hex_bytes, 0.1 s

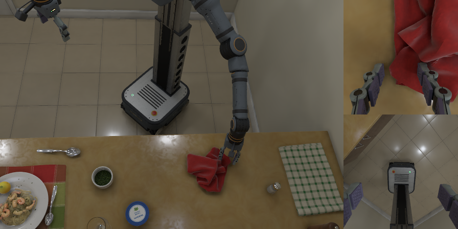R -342 794 718, 0 100 0, -75 0 66, 106. L 371 1268 424, -2 93 -36, -95 10 30, 52. Camera 1295, 7 89 45, 100 -8 0

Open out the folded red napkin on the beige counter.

8008008008008008000007FC81C7FE7FA7F4801A2B
